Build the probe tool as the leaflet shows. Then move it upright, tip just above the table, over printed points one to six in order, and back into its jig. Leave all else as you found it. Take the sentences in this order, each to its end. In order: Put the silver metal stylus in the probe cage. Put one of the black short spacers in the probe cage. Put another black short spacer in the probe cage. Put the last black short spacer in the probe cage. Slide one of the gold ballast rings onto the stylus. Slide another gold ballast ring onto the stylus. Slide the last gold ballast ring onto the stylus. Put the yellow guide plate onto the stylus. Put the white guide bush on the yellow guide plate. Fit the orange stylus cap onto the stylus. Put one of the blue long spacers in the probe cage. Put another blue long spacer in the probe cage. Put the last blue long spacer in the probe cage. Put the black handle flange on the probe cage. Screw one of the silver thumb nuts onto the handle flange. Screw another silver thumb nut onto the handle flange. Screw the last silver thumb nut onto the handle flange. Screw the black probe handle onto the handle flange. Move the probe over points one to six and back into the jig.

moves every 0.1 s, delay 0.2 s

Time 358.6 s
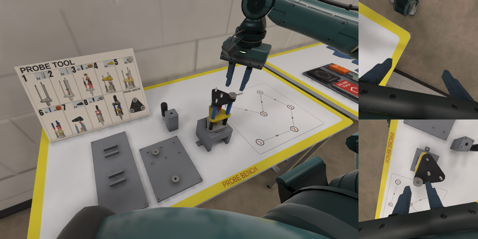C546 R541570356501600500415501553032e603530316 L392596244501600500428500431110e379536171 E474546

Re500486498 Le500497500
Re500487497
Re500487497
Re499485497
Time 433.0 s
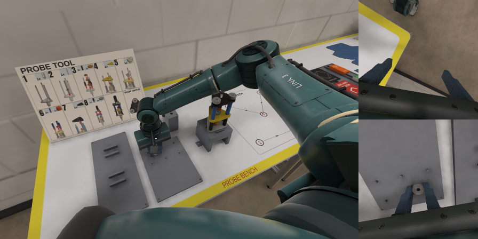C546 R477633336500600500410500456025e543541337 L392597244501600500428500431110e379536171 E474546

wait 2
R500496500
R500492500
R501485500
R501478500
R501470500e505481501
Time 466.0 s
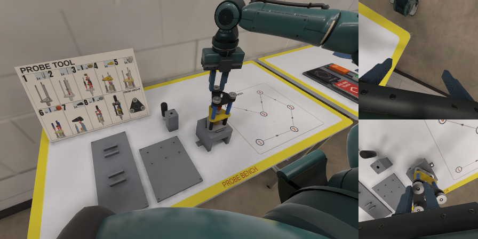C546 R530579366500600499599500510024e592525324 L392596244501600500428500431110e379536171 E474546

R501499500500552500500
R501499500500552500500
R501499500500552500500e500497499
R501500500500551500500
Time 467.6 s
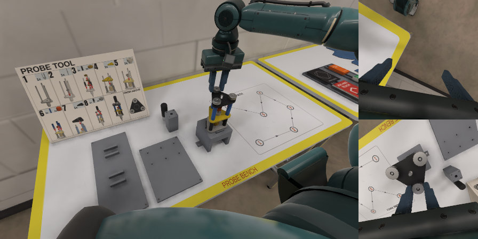C546 R530579364501600501400501491024e592523323 L392597244501600500428500431110e379536171 E474546

R500500499500552500500
R500500499500552500500e500497500
R500500499500552500500
R500499499500551500500
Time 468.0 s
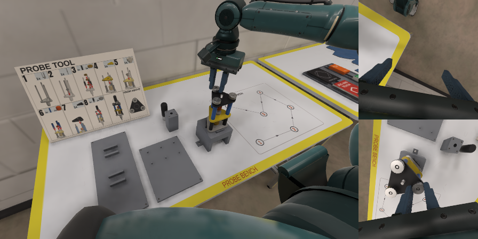C546 R529579364501600501416500555024e592522323 L392596244501600500428500431110e379536171 E474546

R500500500500547500500
R499500500500542500500e498497500
R499499500500531500500
R499499500500520500500
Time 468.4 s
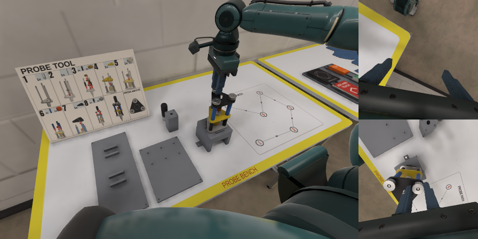C546 R529580365501600500485500599024e592522323 L392597244501600500428500431110e379536171 E474546

R500499500500510500500
hold
hold
hold
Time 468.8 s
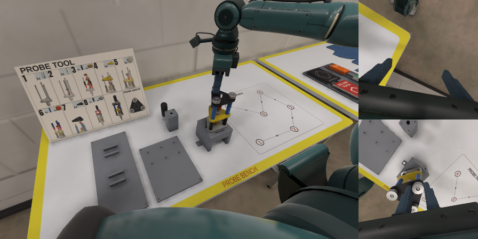C546 R529579365501600499518500598024e592520323 L392596244501600500428500431110e379536171 E474546

hold
hold
R499498499
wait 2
R500498500
hold
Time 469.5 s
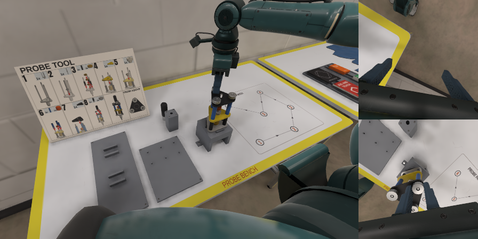C546 R529579365501600500519500598024e592520323 L392596244501600500428500431110e379536171 E474546

R500498500500500500514
R500498500500500500506
hold
hold
hold
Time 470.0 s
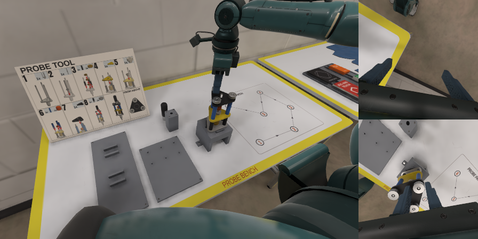C546 R529578365501600500518500598030e592520323 L392596244501600500428500431110e379536171 E474546

R500501500
R500501500500497500500
R500501500500491500500
R500501500500480500500
R500500500500469500500
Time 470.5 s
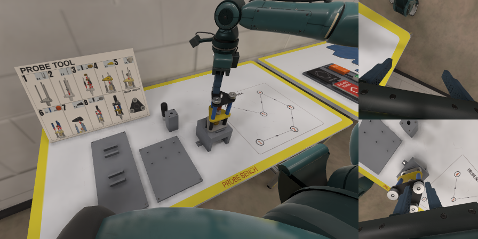C546 R529578365501600500517500599030e592521323 L392596244501600500428500431110e379536171 E474546

R500500500500459500500e500499500
R500500500500453500500
R500500500500450500500
R500500500499449500500
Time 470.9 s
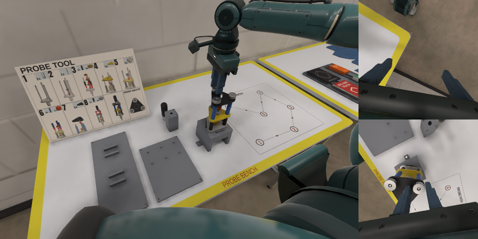C546 R529579365501600500465500594030e592521323 L392596244501600500428500431110e379536171 E474546

R500500500499448500500e499500500
R499500500500448500500
R500500500501448500500
R501501500500448500500
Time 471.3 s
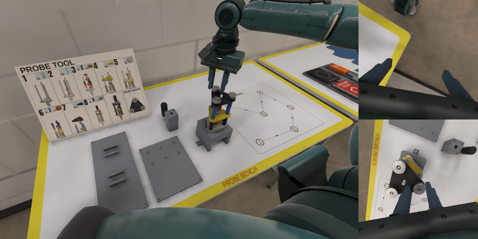C546 R529578364501600500410501544030e592521323 L392596244501600500428500431110e379535171 E474546

R500500500500449500500e500499500
R500500500500449499500
R499499500500448499500
R500500500500448500500
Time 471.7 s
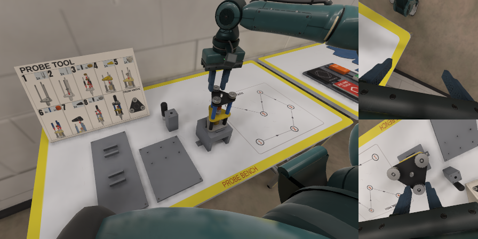C546 R530578364500600501402500479030e592522323 L392596244501600500428500431110e379536171 E474546

R500500500500448500500e500500500
R501500500500449500500
R500500500500449500500
R500501500500448499500
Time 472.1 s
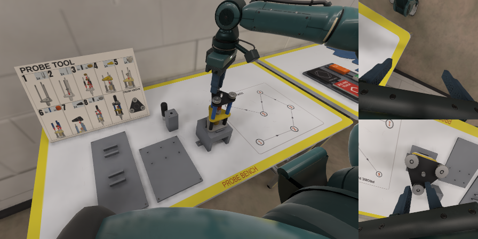C546 R530578365500600501453501412030e592523323 L392596244501600500428500431110e379536171 E474546

R500500500500448499500e499499501
R500500500500449500500
R500500501500449500500
R500500500500448500500
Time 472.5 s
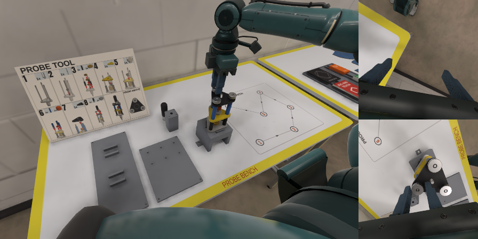C546 R530579365500600501518501402030e592524323 L392596244501600500428500431110e379536171 E474546

R499499500500448500500e499499500
R500500500500448500500
R500500501500449500500
R500500500500449500500
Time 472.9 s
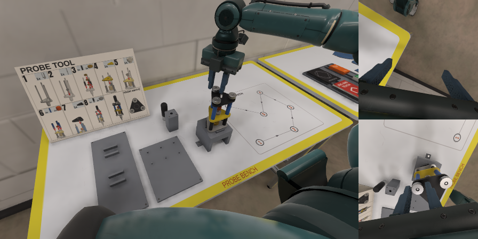C546 R530579366499600500587501450030e592524323 L392596244501600500428500431110e379535171 E474546

R500500500500451500500e500499500
R500500499500454499500
R500500500500463500500
R500501500500475500500
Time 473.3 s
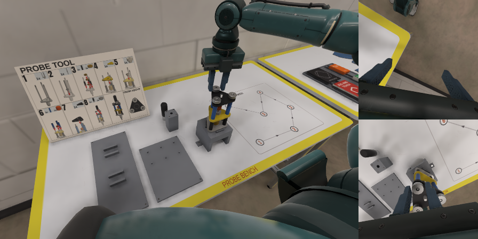C546 R529579366500600500598500521030e592525324 L392596244501600500428500431110e379536171 E474546

R500500500500486500500
R500500500500494500500
R500500500
hold
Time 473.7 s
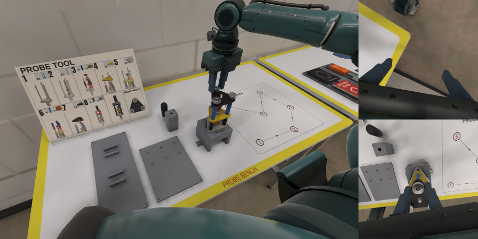C546 R529579366500600500585500552030e592525324 L392596244501600500428500431110e379536171 E474546

R500500500500500500469
hold
hold
hold
hold
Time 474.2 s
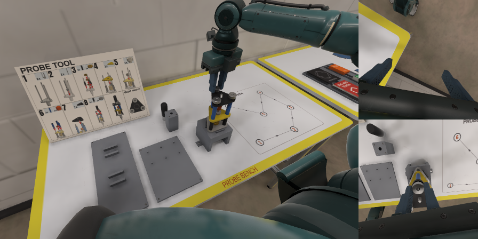C546 R529579366500600500585500553024e592525324 L392596244501600500428500431110e379536171 E474546

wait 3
R500501500
hold
hold
R500501500500507500500
R500501500500515500500
R500501500500526500500
R501501500500536500500e500497499
R501501500500544500500
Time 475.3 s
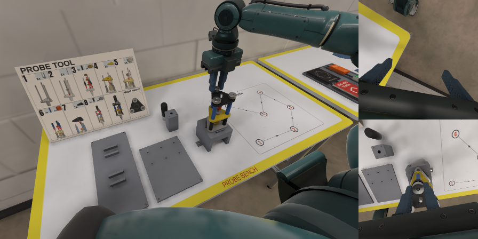C546 R529579366500600500590500543024e592525324 L392596244501600500428500431110e379536171 E474546

R501501500500549500500
R501501500500552500500
R501501500500552500500e500497500
R501501500500552500500
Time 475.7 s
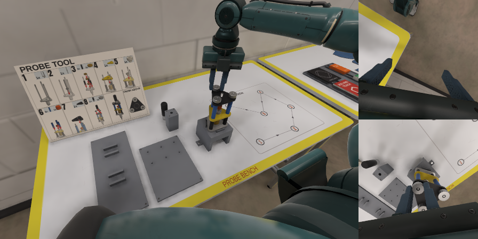C546 R530578366500600500599500483024e592524323 L392596244501600500428500431110e379536171 E474546

R501501500500552500500
R502501500500552500500
R502501500500551500500e500497499
R501501500500551500500
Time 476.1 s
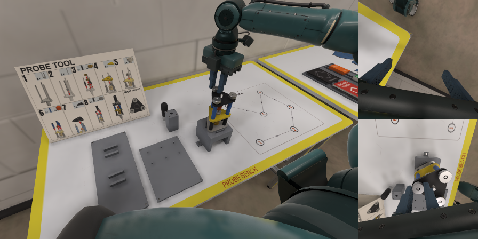C546 R530579366499600501559501419024e592524324 L392596244501600500428500431110e379536171 E474546

R501501500500552500500
R501501500500552500500
R501501499500552500500e500497500
R501501499500552500500
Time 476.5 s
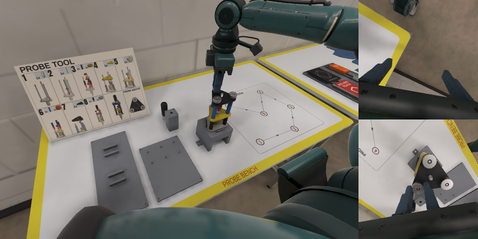C546 R530578365500600501486501401024e592523323 L392596244501600500428500431110e379536171 E474546

R501501500500552500500
R501501500499552500500
R501501500499551500500e499497500
R500501499500551500500
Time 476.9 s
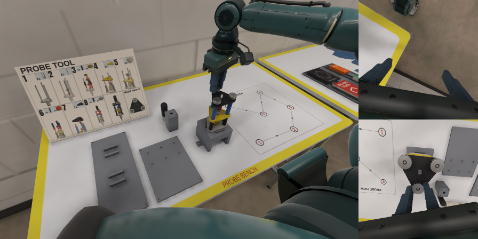C546 R530579365500600501421501439024e592523323 L392596244501600500428500431110e379536171 E474546

R500501499500552500500
R500501499500552500500e500497500
R500501499500552500500
R500500499500551500500
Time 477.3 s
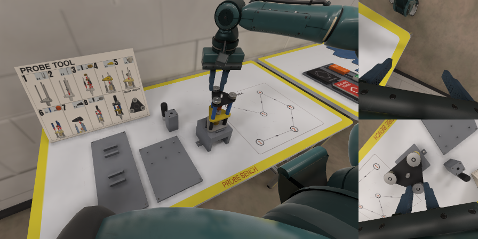C546 R530579365501600501401501511024e592522323 L392596244501600500428500431110e379536171 E474546

R500500499500551500500
R500500499500552500500e500497499
R500500499500551500500
R499500499500547500500
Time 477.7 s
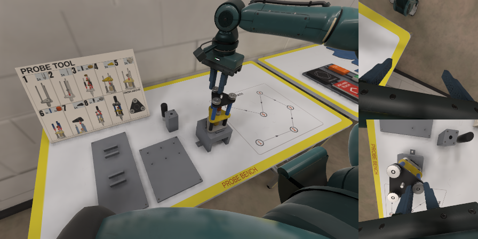C546 R529580365501600500436500576024e592523323 L392597244501600500428500431110e379536171 E474546

R499500500500542501500
R500500500500531501500e500497499
R500500500500520500500
R500500499500510500500
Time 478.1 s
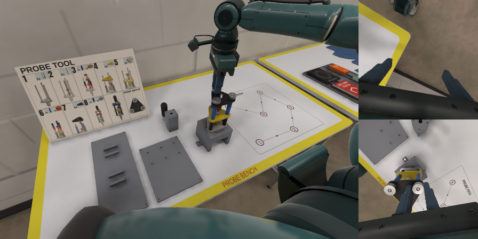C546 R529579365501600500500500600024e592522323 L392597244501600500428500431110e379536171 E474546

hold
hold
R500500500500500500515
R500500500500500500506
